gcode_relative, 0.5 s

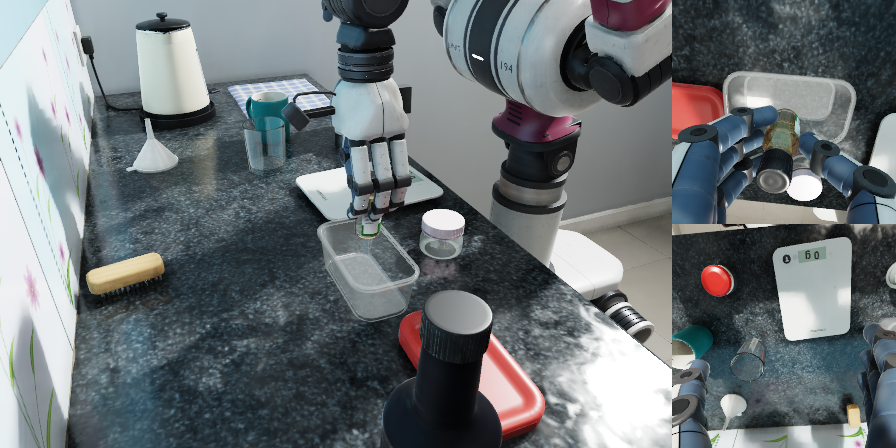R 496 16 1182, 0 0 -100, 0 100 0, 126, tips 0 -75 145, 23 74 147, 0 74 147, -23 74 147. L 591 330 1033, -1 5 -100, 0 -100 -5, 27, tips 0 21 144, 23 -14 145, 0 -24 147, -23 -15 145. Camera 816 830 1330, -30 -80 -52, -94 35 -1

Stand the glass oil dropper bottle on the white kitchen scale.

T1 G91 G1 X0.3 Y-19.6 Z-1.0
T2 G91 G1 X-8.7 Y-23.8 Z1.1 A0.0 B0.0 C0.5 S11.9
